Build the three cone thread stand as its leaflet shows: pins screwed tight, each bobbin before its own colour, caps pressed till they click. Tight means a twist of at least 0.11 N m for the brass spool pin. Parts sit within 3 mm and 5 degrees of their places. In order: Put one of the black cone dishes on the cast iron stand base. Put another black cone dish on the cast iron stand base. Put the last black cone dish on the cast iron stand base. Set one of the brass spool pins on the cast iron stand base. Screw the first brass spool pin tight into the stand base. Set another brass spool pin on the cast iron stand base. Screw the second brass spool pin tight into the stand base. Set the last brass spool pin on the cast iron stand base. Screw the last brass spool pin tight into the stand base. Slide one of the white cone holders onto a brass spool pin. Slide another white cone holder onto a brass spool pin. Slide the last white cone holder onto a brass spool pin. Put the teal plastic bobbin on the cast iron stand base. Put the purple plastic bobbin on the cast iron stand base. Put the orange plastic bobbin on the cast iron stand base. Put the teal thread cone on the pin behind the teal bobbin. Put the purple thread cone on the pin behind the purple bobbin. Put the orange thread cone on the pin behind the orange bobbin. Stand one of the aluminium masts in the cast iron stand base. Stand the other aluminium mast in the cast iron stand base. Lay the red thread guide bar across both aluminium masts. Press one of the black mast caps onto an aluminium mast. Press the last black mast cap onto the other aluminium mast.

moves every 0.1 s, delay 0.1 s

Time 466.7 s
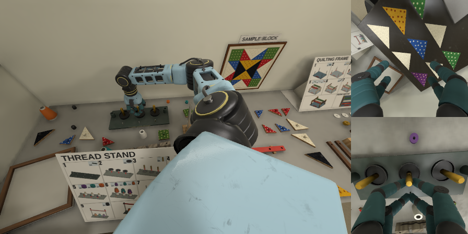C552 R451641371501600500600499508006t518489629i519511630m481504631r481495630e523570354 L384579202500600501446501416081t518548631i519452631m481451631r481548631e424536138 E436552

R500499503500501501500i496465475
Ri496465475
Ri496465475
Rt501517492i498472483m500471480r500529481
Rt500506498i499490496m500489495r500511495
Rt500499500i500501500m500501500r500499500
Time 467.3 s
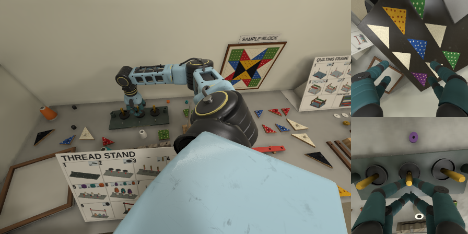C552 R451640371501600500600499506006t518489630i519511630m481505631r481494631e523570354 L384580202500600501446501416081t518548631i519452631m481451631r481548631e424536138 E436552

Rt500497500i500503500m500503500r500497500
Rt501495500i500504500m500505500r500495500
Rt501491501i500507500m500512500r500489500
Ri500508500m500512500r500489500
Rt500498501i500503501
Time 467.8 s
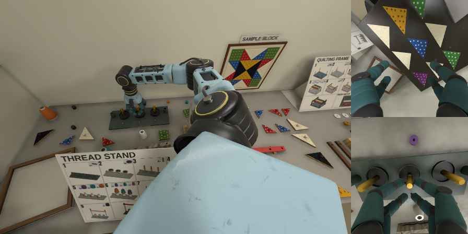C552 R451640372500600500600499506023t518480631i519519631m481515631r481485631e524570354 L384579202500600501446500416081t518548631i519452631m481451631r481548631e424536137 E436552

Rt500498501i500503501m500507500r500494500
Rt500499500r500496500
Ri500501500
hold
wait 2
R502499500500493500500
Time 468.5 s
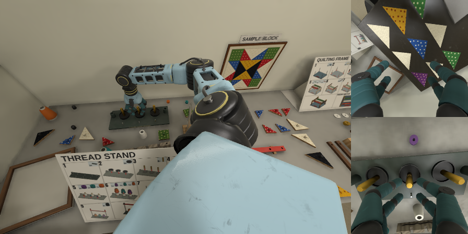C552 R451640372500600500600499506027t518478631i519522631m481522632r481478631e524570354 L384579202500600501446501416081t518548631i519452631m481451631r481548631e424536137 E436552

R503499500500484500500
R505499500500472500500
R507499501500463500500
R508499501500456500500
R508499502500453500500e504494502
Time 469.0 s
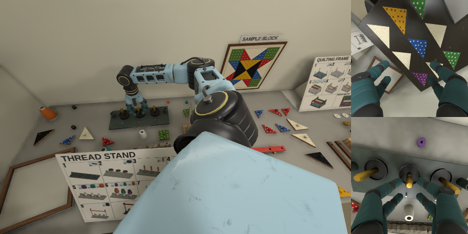C552 R453640372501600501591499541027t518478631i519522631m481522632r481478631e525570354 L384579202500600501446501416081t518548631i519452631m481451631r481548631e424536137 E436552

R507499503500452500500
R506499505500452500500
R505499505500455500500
R505499505500458500500
R504499505500465500500
